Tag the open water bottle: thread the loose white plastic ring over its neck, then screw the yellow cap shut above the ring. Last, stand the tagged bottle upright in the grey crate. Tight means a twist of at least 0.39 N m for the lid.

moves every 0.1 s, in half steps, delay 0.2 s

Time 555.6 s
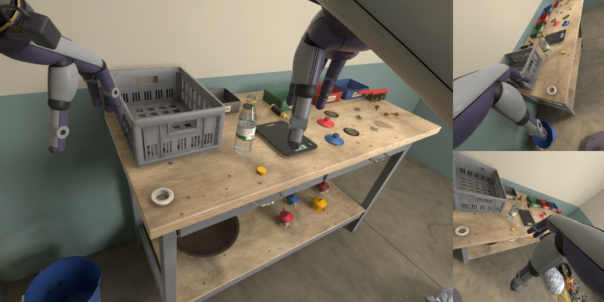C536 R528543329500600500528500596105t516488636i528615637m506616638r482616634 L450558337500600500472500404106t517512636i528385637m505384638r482384634

hold
R504504510500500502500t500501500i500499500r500496500
R508510526502502506500t500508502i500496501m500497500
R514518550504502510500t500502501i500497501r500498500
R520526572506502514500t500501500m500497500r500499500
R524532588508502518500
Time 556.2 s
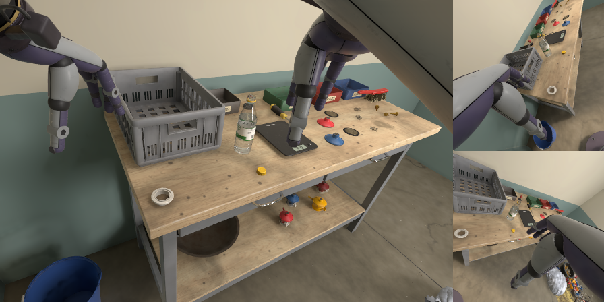C536 R529545335496600501528501596103t517493637i528612638m505614638r483612634 L450558337500600500473500404106t517512636i528385637m506384638r482384634

R526534594510504520500m500499500
R528534596510504520500
R526534594510504520500
R526536594510504520500
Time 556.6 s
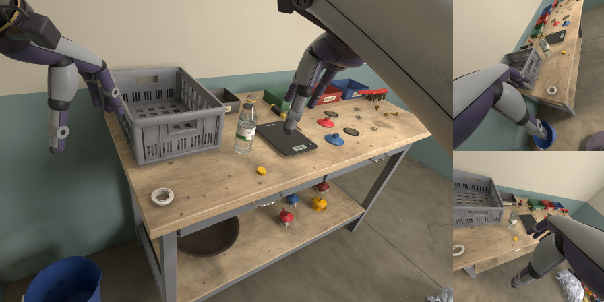C536 R534553357479597506530501595104t517491636i528611638m506612638r483612634 L450558337500600500473500404106t517512636i528385637m506384638r482384634

R526536594510504518500
R526536594510504518500
R526536594510504520500
R526538594510504520500
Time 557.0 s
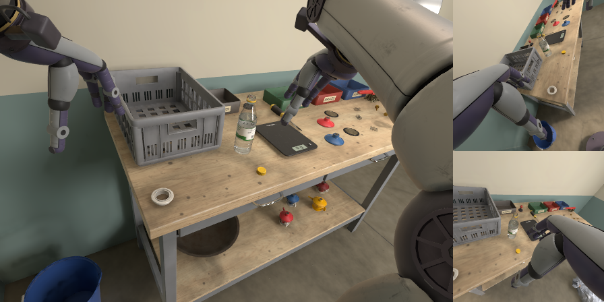C536 R538560375466593512533500595104t517491636i528611638m506612638r483612634 L450558337500600500473500404106t517512636i528385637m505384638r482384634

R526538594508504520500
R526536594508504520500
R524536592510504520500
R524538592510504520500
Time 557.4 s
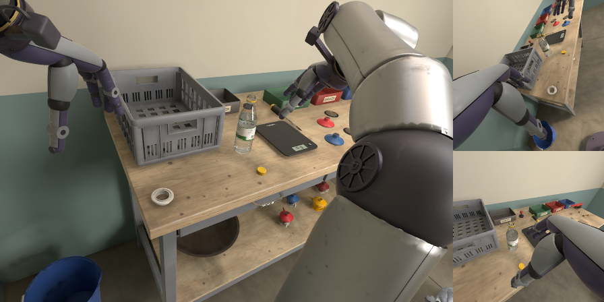C536 R544567396452586518535500594104t517491636i528611638m505612638r483612634 L450558337500600500473500404106t517512636i528385637m506384638r482384634

R524540592508504520500
R518544590508504520500
R510552586510504522500
R498560576510504522500
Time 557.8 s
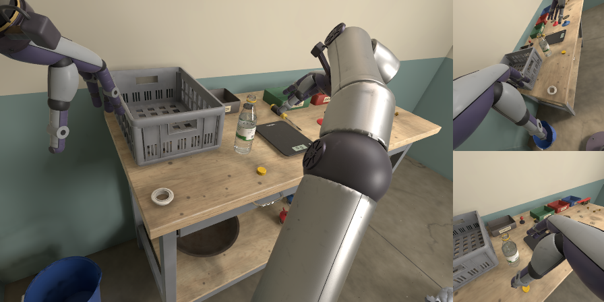C536 R548575417440576524537500593104t517491636i528611638m505612638r483612634 L450558337500600500473500404106t517512636i528385637m506384638r482384634

R486568562508504522500
R480562544508504518500
R478548524506502514500
R484526508
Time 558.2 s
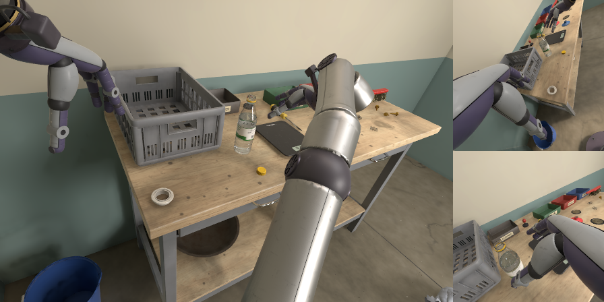C536 R544590432429563531540500592104t517491636i528611638m506612638r483612634 L450558337500600500473500404106t517512636i528385637m506384638r482384634

R494512502
R500500500
hold
Rt500501501
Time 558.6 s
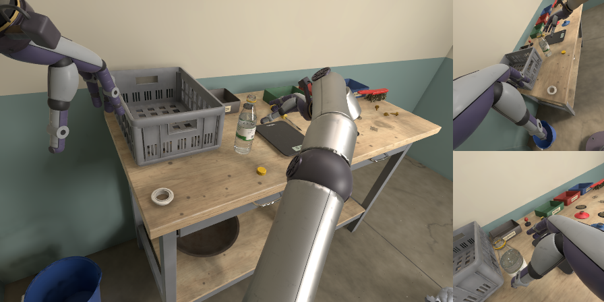C536 R543592432428562531540500592104t517491636i528611638m506612638r483612634 L450558337500600499473500404106t517512636i528385637m506384638r482384634

R494506502t500507501i500497500m500495500r500495500
R482514508
R470524514t500504500i500497500m500495500r500495500
R464530516t500502499i500497499m500495500r500496500
R462534516i500497500
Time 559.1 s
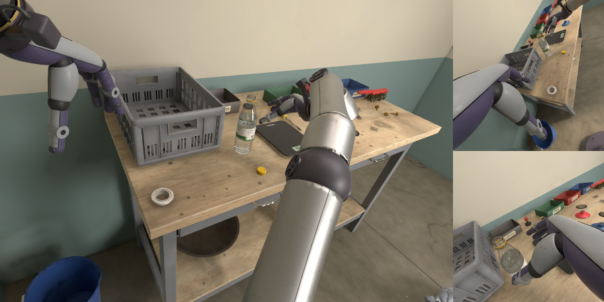C536 R541594434428562531540500592094t517498637i528609639m506608638r483607634 L450558337500600500473500404106t517512636i528385637m506384638r482384634

R462534516i500496500m500498500
R464530516t500504500i500498500m500498500
R470524514t499500500i500498500m500499500
R480518508t500499500m500501500
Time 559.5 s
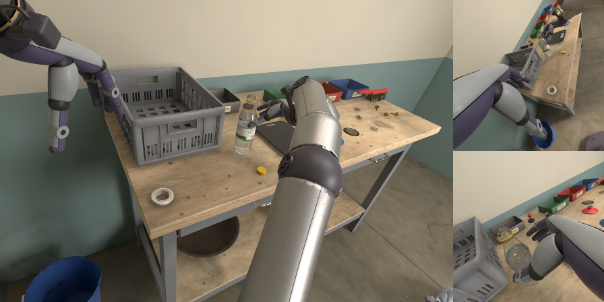C536 R532602437428562531540500592088t517499637i527604638m506604638r483604634 L450558337500600500473500404106t517512636i528385637m506384638r482384634

Rm500501500
hold
hold
Rt500502500m500499500
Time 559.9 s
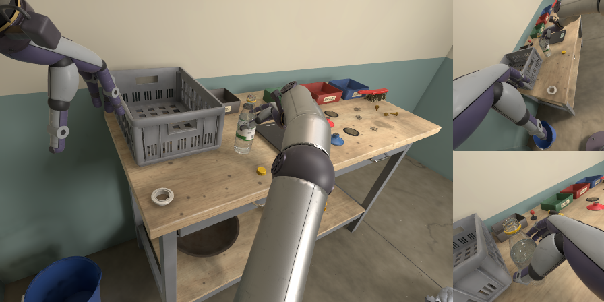C536 R529605439428562532540500592088t517499637i527603638m505604638r483604634 L450558337500600499473500404106t517512636i528385637m505384638r482384634

Rt500506500i500496500m500495500r500495500
Rt500506500
Rt500506500i500496500m500495500r500495500
Rt500506500i500496500m500495500r500495500
Rt500505500i500496500m500495500r500495500
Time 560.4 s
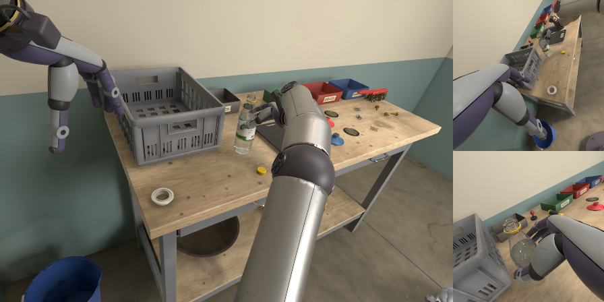C536 R529605439428562532540500592077t517505637i527600638m506599638r484600634 L450558337500600499473500404106t517512636i528385637m506384638r482384634

Rt500505500i500496500m500495500r500495500
Rt500505500i500496500m500495500r500495500
Rt499500500i500496500m500495500r500495500
Rt500499500i500496500m500495500r500495500
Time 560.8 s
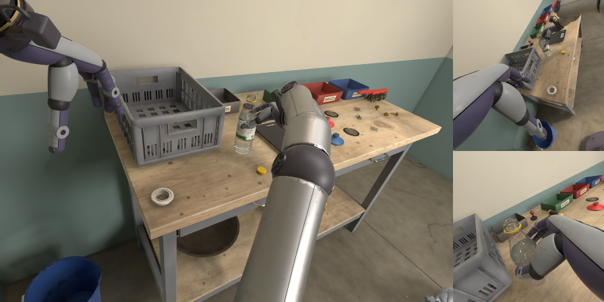C536 R529605439428562531540500592067t517510637i526595638m506593638r484593634 L450558337500600500473500404106t517512636i528385637m505384638r482384634

Ri500496500m500495500r500495500
Ri500496500m500495500r500495500
Ri500496500m500495500r500495500
Ri500495500m500495500r500495500
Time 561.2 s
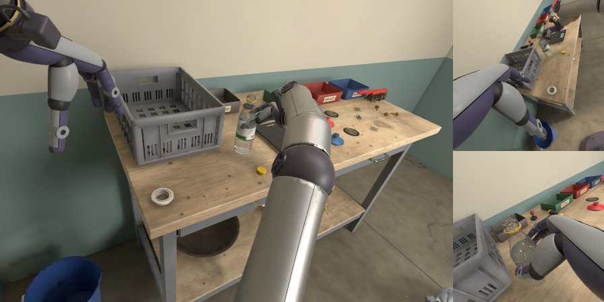C536 R529605439428562532540500592062t517509637i526590638m505587638r485587634 L450558337500600499473500404106t517512636i528385637m506384638r482384634

Ri500495500m500500499r500495500
Ri499495499r500495500
Ri499494500m500501500r500495500
Rt500509500i500496500m500497500r500498500
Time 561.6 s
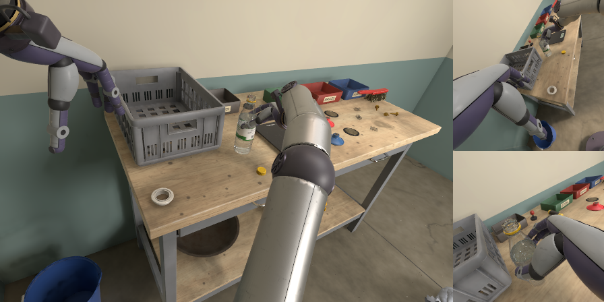C536 R529605439428562532540500592060t517509637i526585638m506586638r486581634 L450558337500600499473500404106t517512636i528385637m505384638r482384634

Rt501522498i499490498m500493499
R498492496t502532495i499484496m500490497r500501500
R496482492t502531495i499482496
R492466482t503532494i498480496m500487497r500497500
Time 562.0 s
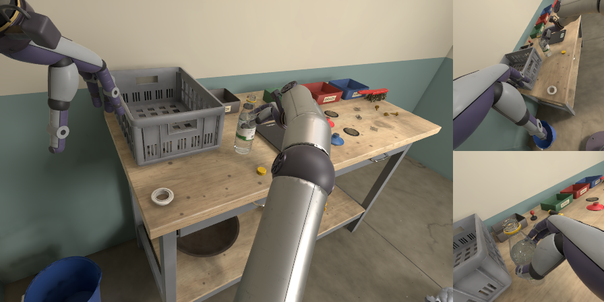C536 R529604438428562531540500592055t516513637i525584638m506585638r486579634 L450558337500600499473500404106t517512636i528385637m505384638r482384634

R490454472
R486454456500498500500r500494498
R480466442500494500500r500494498
R474480432500490500500
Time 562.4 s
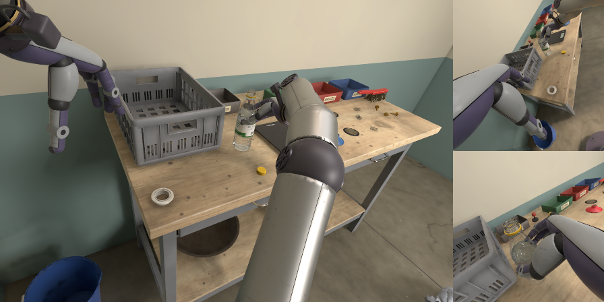C536 R526597432428562531540500592053t515513637i525583638m505584638r486578634 L450558337500600499473499404106t517512636i528385637m506384638r482384634

R470490426500490502500t504532494m500489497r500497499
R470496424500490500500
R472498424498488500500
R470496424498488500500
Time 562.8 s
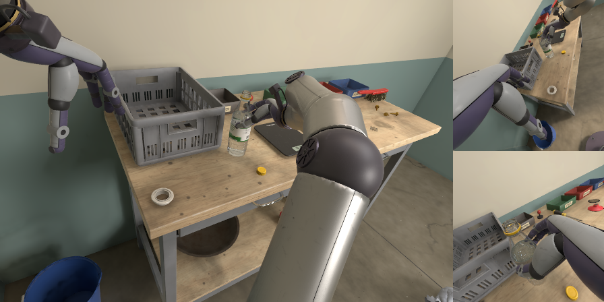C536 R519594414426562526533499595053t516513637i525582638m506583638r486577633 L450558337500600499473499404106t517512636i528385637m505384638r482384634

R470496424500490500500
R470498424500490500500
R472498426498490500500
R476506436498490500500
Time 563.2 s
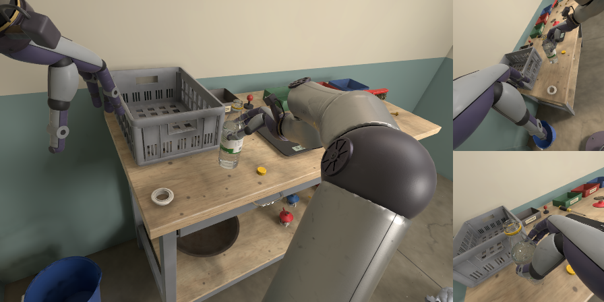C536 R513594399424562521527499596053t516513637i525582638m506583638r486577633 L450558337500600499472499404106t517512636i528385637m506384638r482384634

R480518446
R488528464498496500500
R494532480500496500500
R498534492
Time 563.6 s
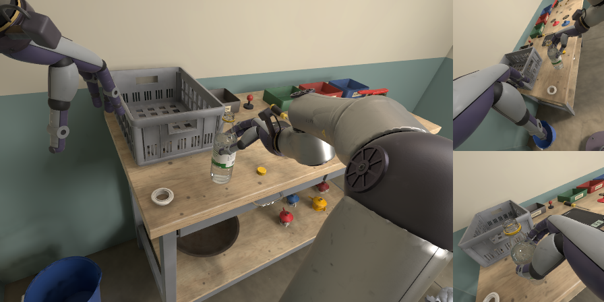C536 R508598386424562518522500597053t516513637i525582638m505583638r486577633 L450558337500600499473500404106t517512636i528385637m505384638r482384634

R498528496
R500520498
R500514500
R500508500
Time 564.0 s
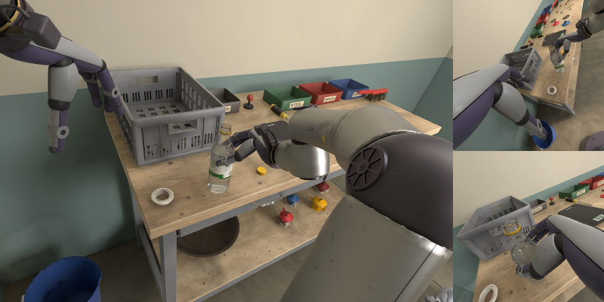C536 R507604385423562517521500598053t516513637i525582638m505583638r486577633 L450558337500600499473500404106t517512636i528385637m506384638r482384634

hold
hold
Rt502530494i499483496m500490497r500499500
Rt501515499i499492499m500495499
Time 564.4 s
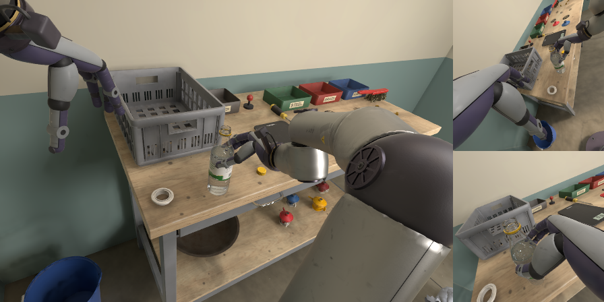C536 R508605385423562517521499598053t518513637i525583638m506583638r486576633 L450558337500600500473500404106t517512636i528385637m506384638r482384634

R500500500t499500500i500501500m500501500r500501500
Rt500499500
Rt500499500i500501500m500501500r500502500
Rt500499500i500501500m500502500r500502500
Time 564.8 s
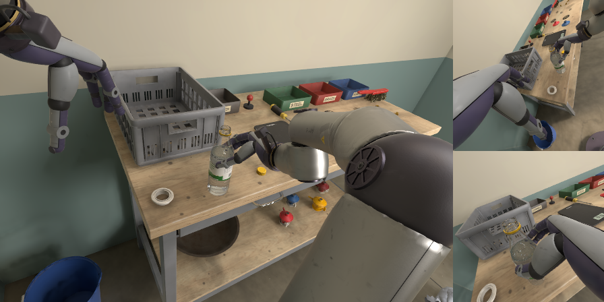C536 R508605385423562517521500598058t518511637i526585638m505585638r486578633 L450558337500600499473500404106t517512636i528385637m506384638r482384634

Rt500498500i500502500m500503500r500503500
Rt499494500i501510500m500511500r499514500
Rt499489500i502516500m500514500r498520501
Rt499487500i502518500m500517500r498523501
Rt500487500i502516500m500516500r499516500
